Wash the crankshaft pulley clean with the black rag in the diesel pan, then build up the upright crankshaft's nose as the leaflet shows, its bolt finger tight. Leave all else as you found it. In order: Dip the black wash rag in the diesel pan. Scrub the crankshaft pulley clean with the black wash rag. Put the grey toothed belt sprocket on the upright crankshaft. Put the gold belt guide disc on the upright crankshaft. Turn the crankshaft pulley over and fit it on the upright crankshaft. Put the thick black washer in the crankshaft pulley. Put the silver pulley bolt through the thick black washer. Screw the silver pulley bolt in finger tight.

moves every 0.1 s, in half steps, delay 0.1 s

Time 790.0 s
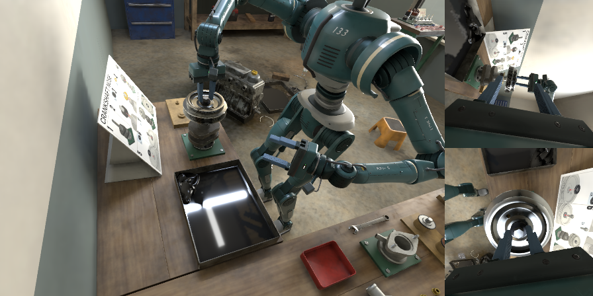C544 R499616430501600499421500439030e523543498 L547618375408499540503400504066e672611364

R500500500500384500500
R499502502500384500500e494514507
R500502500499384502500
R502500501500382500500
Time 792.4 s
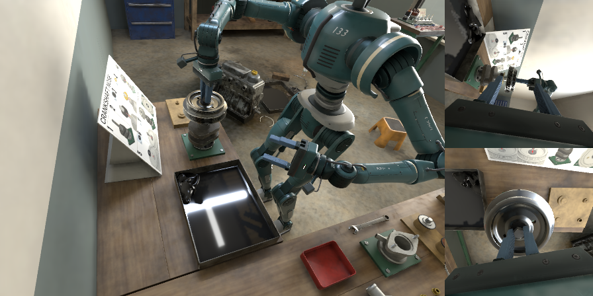C544 R500616430500600499444501583018e519557502 L547618375408499540503400504066e672611364

hold
hold
R499500502500528500500
R499500502500558500500
R499500502502586501500e502488499
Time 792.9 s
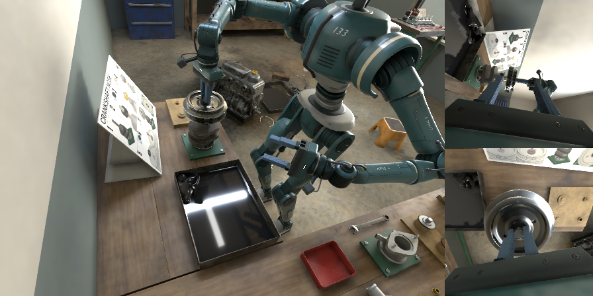C544 R500616429500600499456501590018e519557502 L547618375408499540503400504066e672611364

R499500502502606501500
R499500502500616500500
R500500500500616500500e502490501
R500500500502616499500
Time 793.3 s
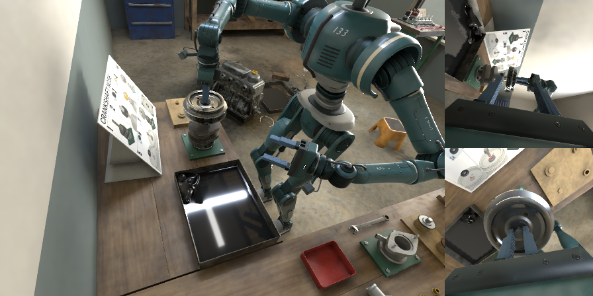C544 R500616429500600499531501595018e520555502 L547618375408499540503400504066e672611364

R500500500502616499500e503490495
R500500500500616500500
R500500500500616500500e502488499
R500500500501616498500
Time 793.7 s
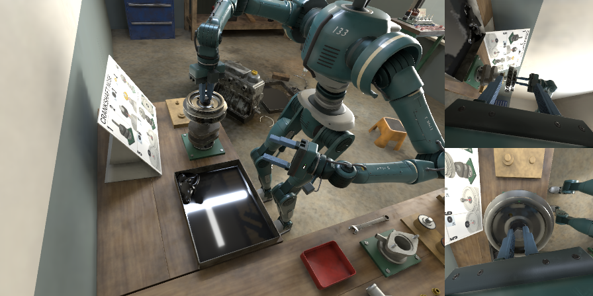C544 R499616429500600500592500539018e520553502 L547618375408499540503400504066e672611364

R498500499501618498500e503486495
R498500499501616498500
R498500499502616501500
R498500499502616501500e505488495
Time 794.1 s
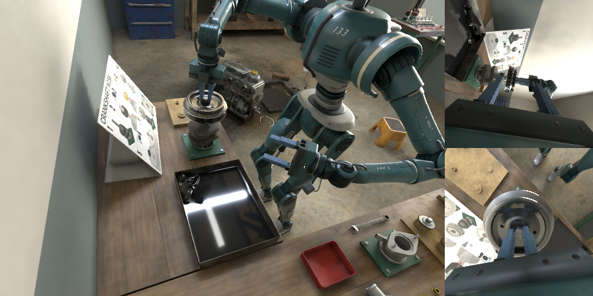C544 R499616429500600500589500455018e521550501 L547618375408499540503400504066e672611364

R498500499500616500500
R498500499500616500500e505484495
R498500499500616500500
R498500501500618500500e505484495
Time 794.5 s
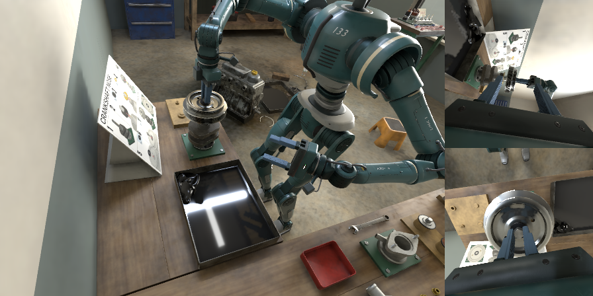C544 R499616430501600500524500403018e522547500 L547618375408499540503400504066e672611364

R498500501500618500500
R498500501500616500500e505484495
R498500501501618498500
R498500501501616498500e508482492
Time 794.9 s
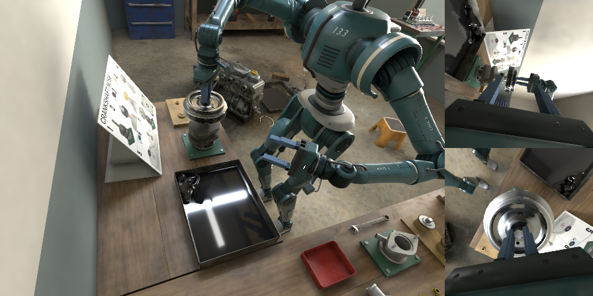C544 R499616430501600499442500419018e523544499 L547618375408499540503400504066e672611364

R499500502500614500500
R499500502502596501500
R499500502502572501515
R499500502500540500512
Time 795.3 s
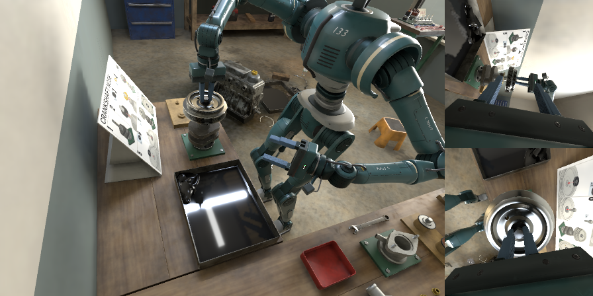C544 R500617430501600499402500481018e524541498 L547618375408499540503400504066e672611364

R500500500500514500500
hold
R501500498500496500500
R500500500500472500500e501500498
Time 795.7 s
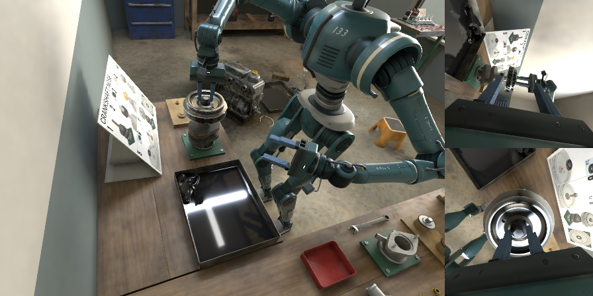C544 R500617430500600499400500493030e524541498 L547618375408499540503400504066e672611364

R500500500500444500500
R501500498500416500500
R500500500500396500500e493514504
R499500502500386500500
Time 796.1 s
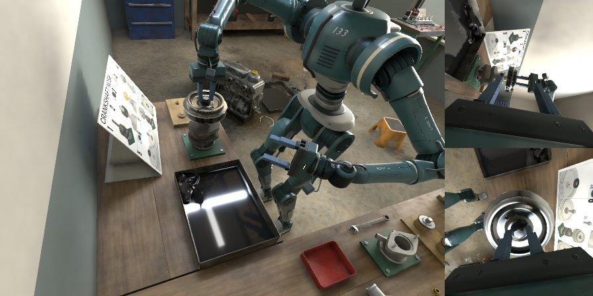C544 R499617430501600499415500447030e523543498 L547618375408499540503400504066e672611364

R502500501500384500500
R500502500500384500500e495516505
R498500499500384500500
R500500500500384500500
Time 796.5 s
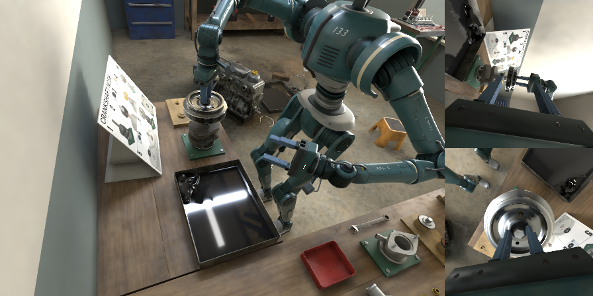C544 R499617430501600500484500401030e522547500 L547618375408499540503400504066e672611364

R500500500500384500500e495514503
R500500500500382500500
R500500500500384500500e498508501
R500502500498384499500
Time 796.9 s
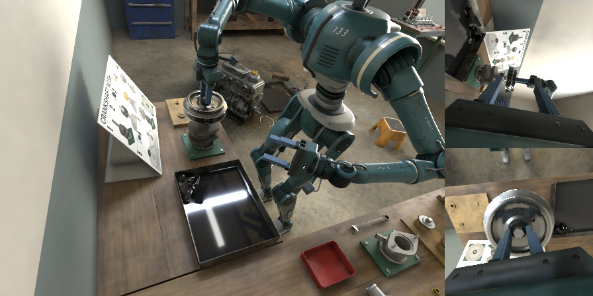C544 R499616429501600501565500424030e521550500 L547618375408499540502400504066e672611364

R500500500498384499500
R500500500500384500500e498512501
R500500500499384502500
R500500500499382502500e499504504
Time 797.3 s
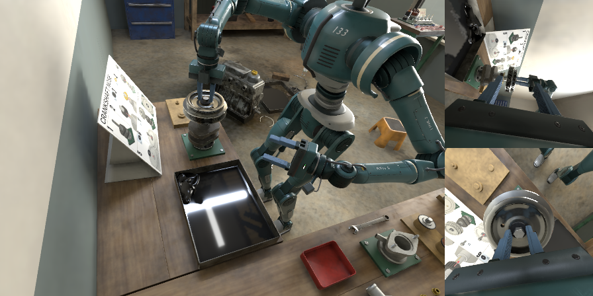C544 R499616429500600500600500499030e520553501 L547618375408499540503400504066e672611364

R499500502500384500500
R500498500500384500500
R500500500500382500500e499508504
R500500500500382500500
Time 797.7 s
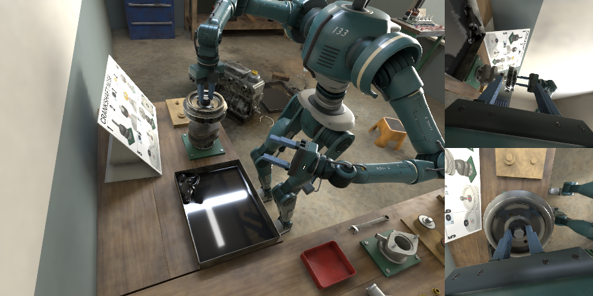C544 R499616429500600500565500576030e520554502 L547618375408499540503400504066e672611364

R500500500500384500500
R500502500500384500500e499506502
R498500499498386501500
R501500498498404499500
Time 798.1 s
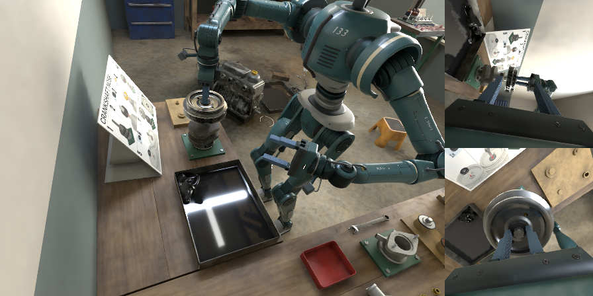C544 R500617429500600500486500599030e519556502 L547618375408499540502400504066e672611364

R500500500500428500470
R500500500500460500500
R500500500500484500500
hold
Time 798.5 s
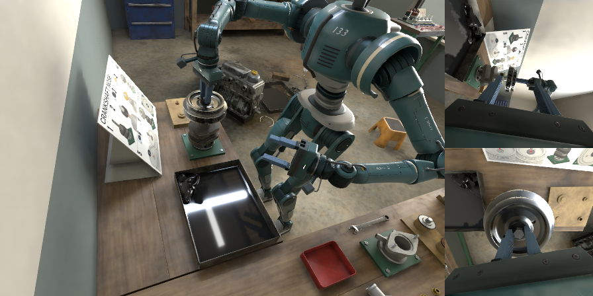C544 R500616430500600499444501583019e519557502 L547618375408499540502400504066e672611364

hold
hold
R500500500500528500500e502488501
R500500500500558500500
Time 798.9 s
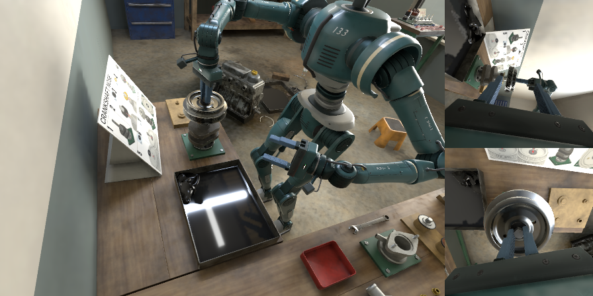C544 R500616429500600499450501587018e519557502 L547618375408499540503400504066e672611364

R500500500502586501500
R500500500502604501500
R500500500500614500500e501492498
R500500500500616500500
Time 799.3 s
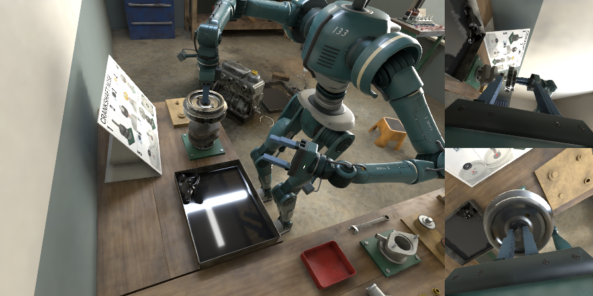C544 R500616429500600500520500598018e519555502 L547618375408499540503400504066e672611364

R500500500500618500500e501490496
R500500500500618500500
R500500500500616500500e502488494
R498500499501616498500
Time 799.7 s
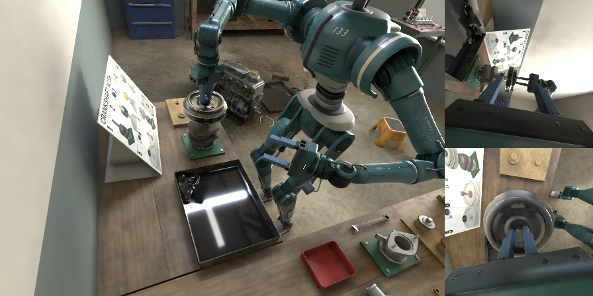C544 R499617429500600500588500548018e520553502 L547618375408499540503400504066e672611364

R498500499501618498500e503488495
R498500499502618501500
R498502499502616501500
R496502499500616500500e503486495
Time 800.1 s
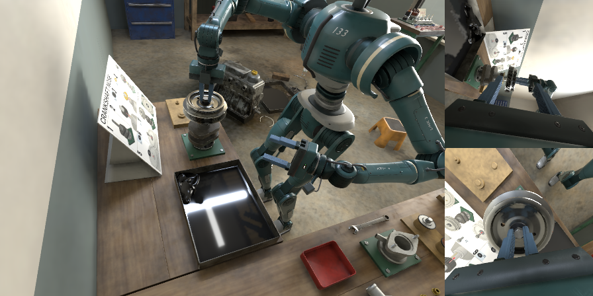C544 R499617429500600501594500465018e520551501 L547618375408499540503400504066e672611364

R498502499500618500500
R498502499500618500500
R498502499500618500500e505486497
R498502499500616500500
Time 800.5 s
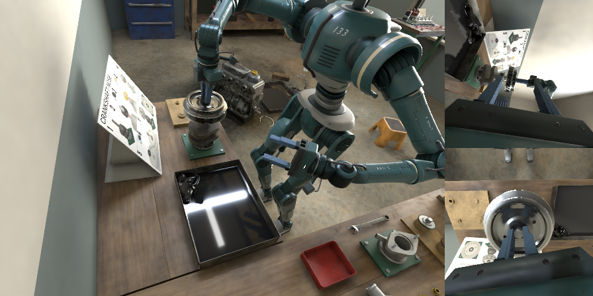C544 R499617430501600500534500406018e521548500 L547618375408499540503400504066e672611364

R498502499500616500500
R498502499501618498500e506486493
R498500499501616498500
R498500501500616500500
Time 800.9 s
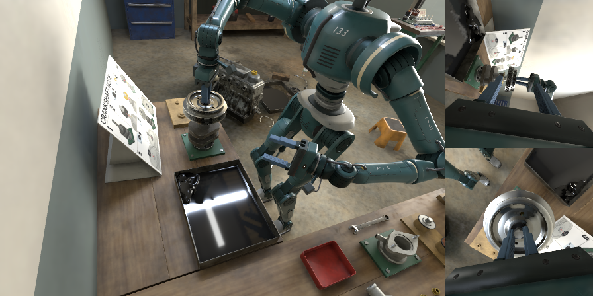C544 R499617430501600499451500413018e522545499 L547618375408499540503400504066e672611364

R499500502502618501500e508482494
R499500502502612501500
R499500502502596501500
R498500501500572500514e506486491
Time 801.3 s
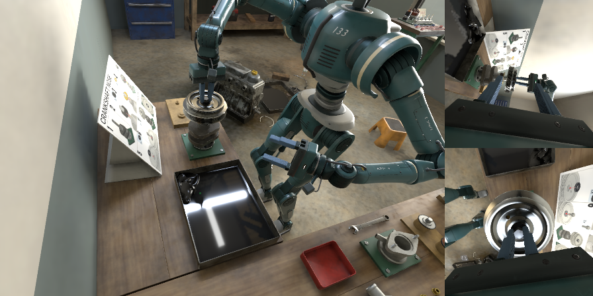C544 R500617430501600499403500475018e524542498 L547618375408499540503400504066e672611364

R498500501500542500512
R500500500
hold
R502500501502494501500
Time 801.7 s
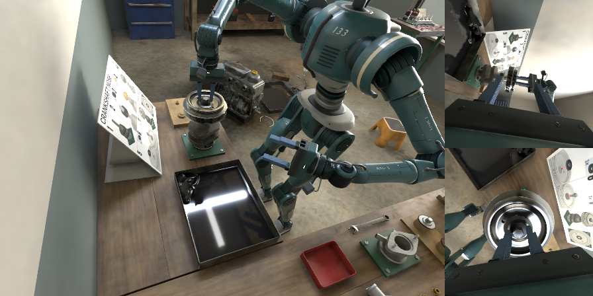C544 R499617430500600499400500493030e524541498 L547618375408499540503400504066e672611364

R500500500500472500500
R500500500500444500500
R500500500500416500500
R500500500500396500500e495512505
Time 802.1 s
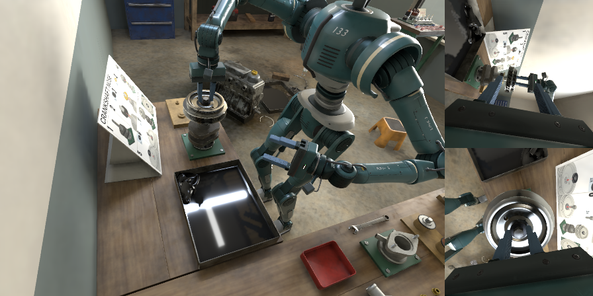C544 R499617430500600499410500456030e523543498 L547618375408499540503400504066e672611364

R500500500500386500500
R500500500500382500500
R500502500500384500500e495516505
R498500499500384500500
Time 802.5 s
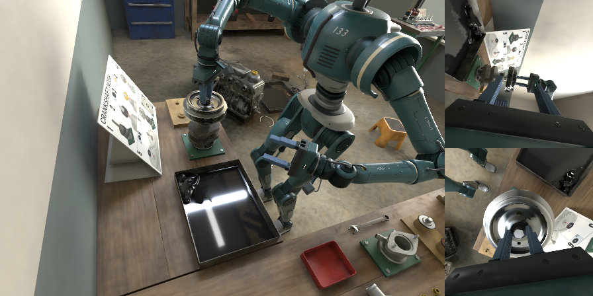C544 R499617430501600500474500403030e522546500 L547618375408499540503400504066e672611364

R500500500500386500500
R499500502500386500500e495512505
R499502502500382500500
R500500500500384500500e497512503
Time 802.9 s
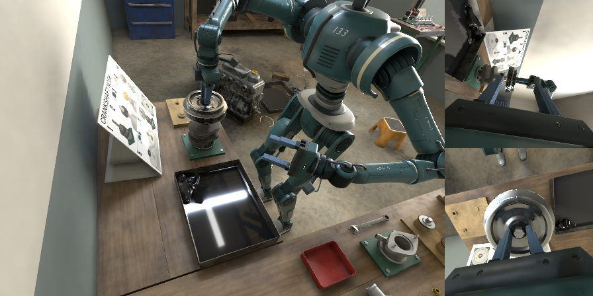C544 R498617430501600500556500417030e521549501 L547618375408499540503400504066e672611364

R502500501500382500500
R500500500500382500500e499506504
R500500500500384500500
R500500500500384500500
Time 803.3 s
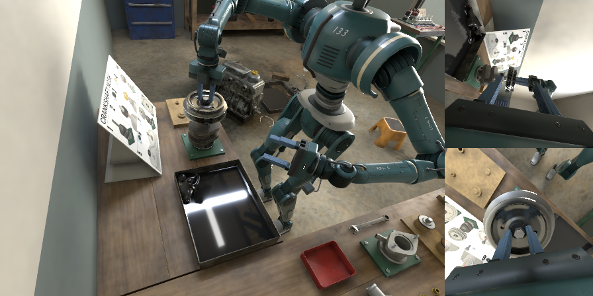C544 R499617429500600501599500488030e520552501 L547618375408499540503400504066e672611364

R500502500500382500500e499508504
R500500500498384499500
R501498498498382499500
R500500500500384500500e499510504
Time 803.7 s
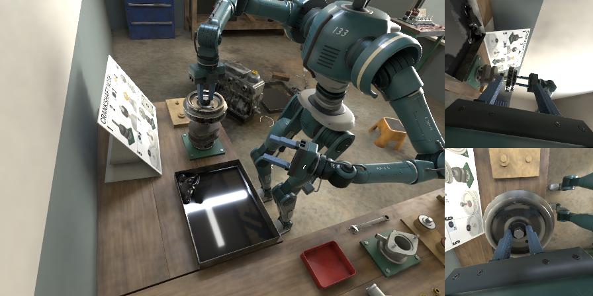C544 R500617429500600500573500568030e520554502 L547618375408499540503400504066e672611364

R498502499499384502500
R500500500499384502500e499506504
R502500501500382500500
R500498500500386500500e499506502
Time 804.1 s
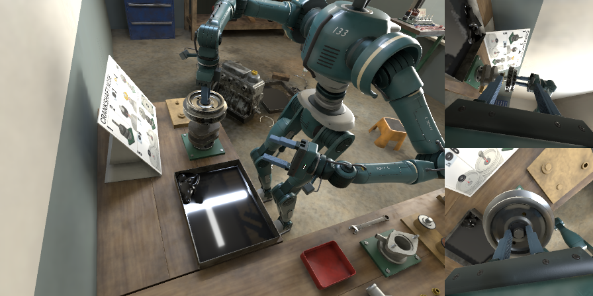C544 R500617429500600500496500600030e519556502 L547618375408499540503400504066e672611364

R500500500500404500500
R499500502500428500470
R500502500500460500500
R500500500
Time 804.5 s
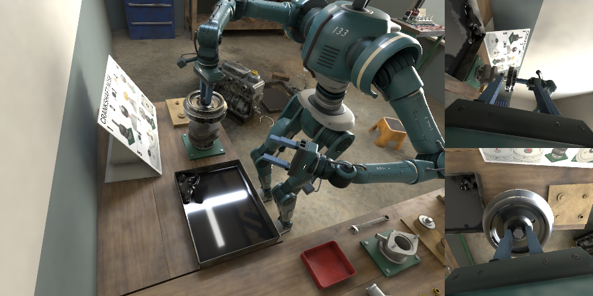C544 R500617430500600499445500583020e519558502 L547618375408499540502400504066e672611364

hold
hold
hold
R499500502500524500500e501492498
R499500502500550500500
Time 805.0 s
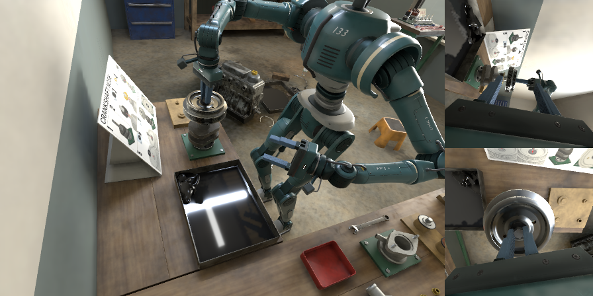C544 R500617430500600500445500584018e519557502 L547618375408499540503400504066e672611364

R499500502500582500500
R500500500500606500500e501494498
R500500500500616500500
R500500500500620500500e502488499
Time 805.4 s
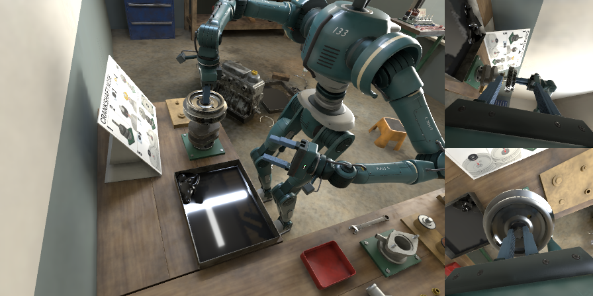C544 R500617429500600500507500600018e519556502 L547618375408499540503400504066e672611364

R499500502500618500500
R499500502500618500500e501492498
R499500502501620498500
R499500502501618498500e502488499
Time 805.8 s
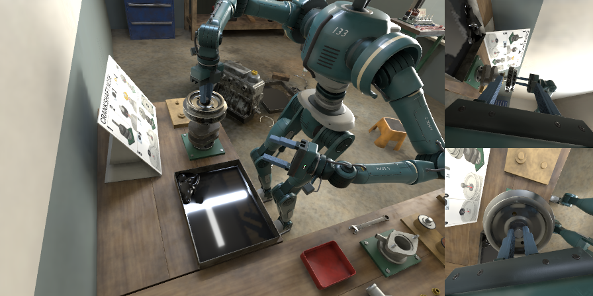C544 R499617429500600500581500559018e520554502 L547618375408499540503400504066e672611364

R499500502501618498500
R498500501502618499500e504486493
R499500502502620499500
R499500502502620501500
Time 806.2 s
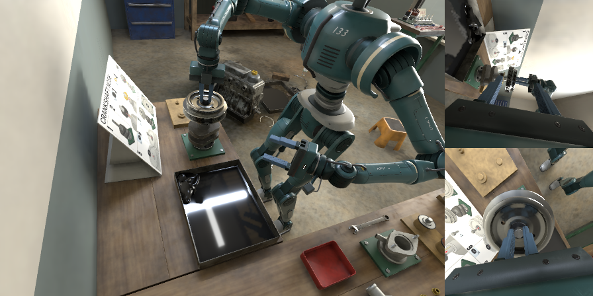C544 R499617429501600500597499476018e520551501 L547618375408499540503400504066e672611364

R499500502502620501500e505486497
R499500502500618500500
R499500502501618498500e505482495
R499502502501620498500
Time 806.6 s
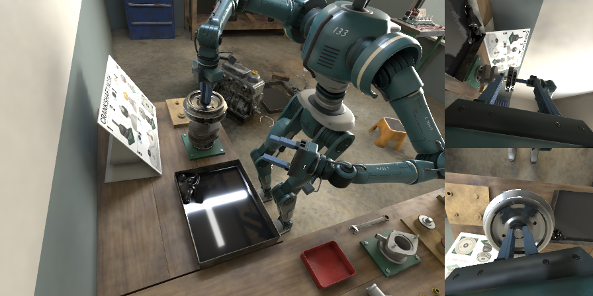C544 R499617430501600500543500410018e521549501 L547618375408499540503400504066e672611364

R499502502502620499500
R499500502502618499500e506486493
R500500500500618500500
R500500500502620501500
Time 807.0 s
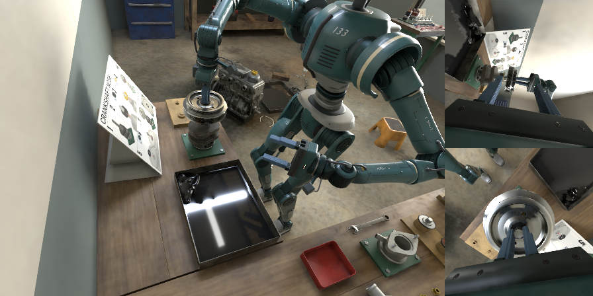C544 R499617430501600499458500409018e522546500 L547618375408499540503400504066e672611364

R500502500502618501500e509482490
R500502500500618500500
R500502500500596500500
R500502500500570500500
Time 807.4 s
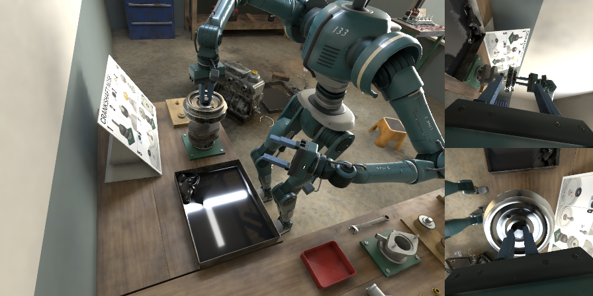C544 R499617430501600499405500470018e523543498 L547618375408499540503400504066e672611364

R500500500500540500500
hold
hold
R498500499500502500525
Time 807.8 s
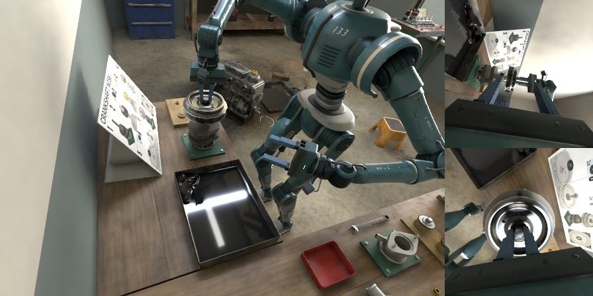C544 R500617430500600499400500492020e524542498 L547618375408499540503400504066e672611364

hold
hold
hold
hold
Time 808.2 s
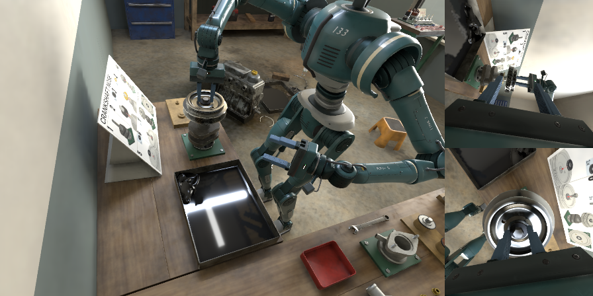C544 R499617430500600499400500493042e524542498 L547618375408499540503400504066e672611364

hold
R500498500e505492497
R500486500
R502470501
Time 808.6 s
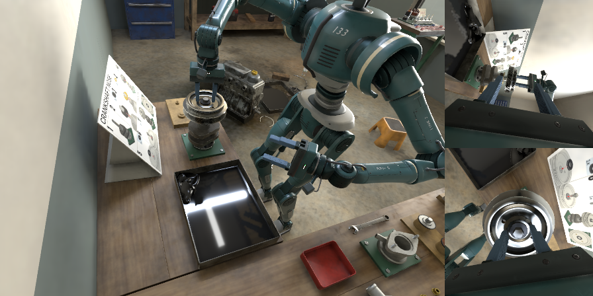C544 R499617430500600499400500493045e524541498 L547618375408499540502400504066e672611364

R504448509
R508432525
R516444552
R524464574e503456577
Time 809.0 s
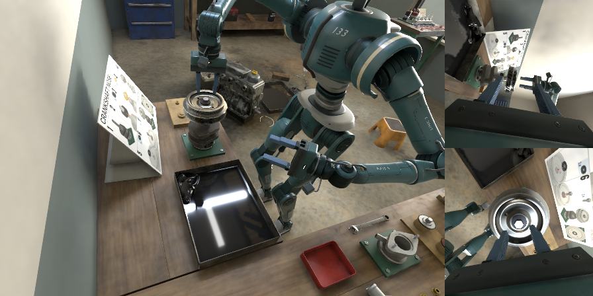C544 R501605434500600499400500493045e525534505 L547618375408499540503400504066e672611364

R526482589e504462588
R529486596e508468595
R529488596
R529490594
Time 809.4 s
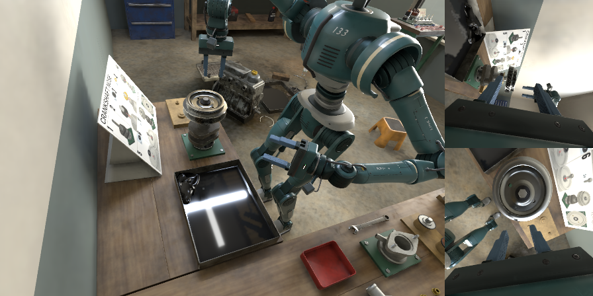C544 R506601453500600499400500493045e527527525 L547618375408499540503400504066e672611364

R530490592
R529490588
R522494568
R514498543
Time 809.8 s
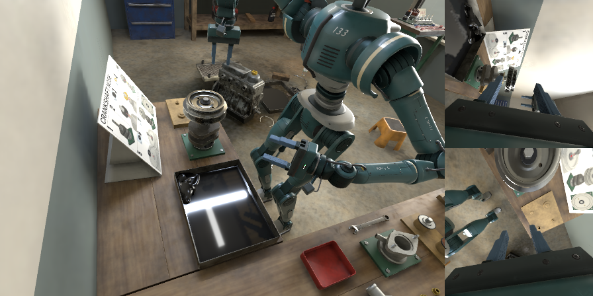C544 R512599472500600498400500493045e531526544 L547618375408499540503400504066e672611364

R506500518
R500500506
Re503494497
R500500500
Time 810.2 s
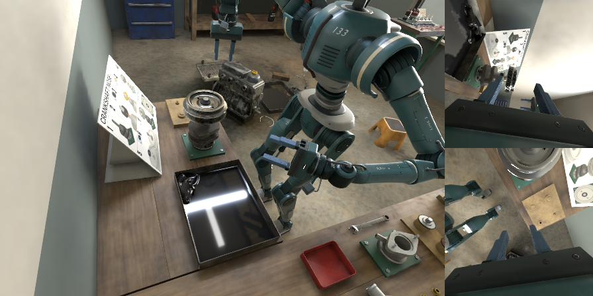C544 R514599476500600499400500493045e532525546 L547618375408499540503400504066e672611364

hold
hold
hold
hold
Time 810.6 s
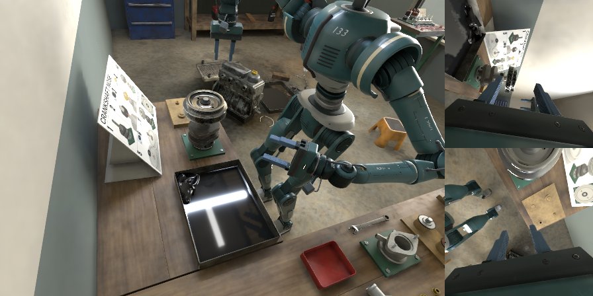C544 R514598476500600499400500493045e532525546 L547618375408499540503400504066e672611364

hold
hold
hold
hold
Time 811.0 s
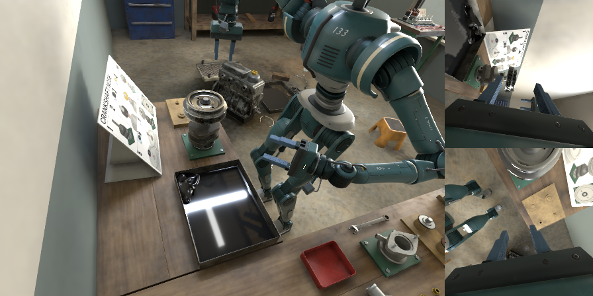C544 R514598476500600499400500493045e532525546 L547618375408499540503400504066e672611364

hold
hold
hold
hold
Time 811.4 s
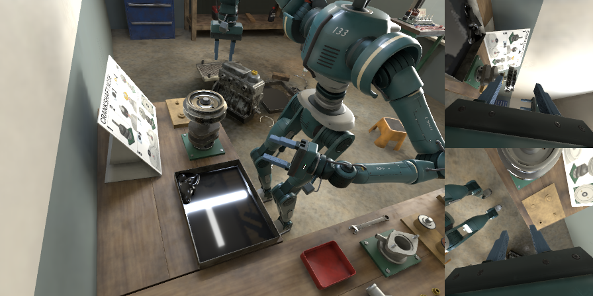C544 R514598476500600499400500493045e532525546 L547618375408499540503400504066e672611364

done
